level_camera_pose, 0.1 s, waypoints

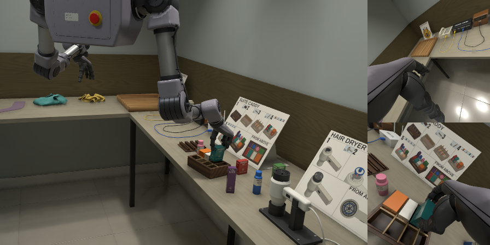R 187 549 1533, -12 99 5, 82 7 57, 45, tips 15 16 124, 23 76 125, 5 76 125, -12 43 56, -28 40 51. L -525 341 1970, 0 100 0, -31 0 -95, 96, tips 15 12 123, 26 -105 124, 5 -106 125, -16 -106 122, -40 -102 103. Base. Camera 668, 1 28 96, 100 -5 0
R547637633488599505582507557045t500500500i500500500m500500500r500500500l500500500 L369585742500600500469500405096t500500500i500500500m500500500r500500500l500500500 B500500500

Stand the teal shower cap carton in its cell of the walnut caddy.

R547639633488599506582507557031t504537489i498481496m500481494r500499500l500499500
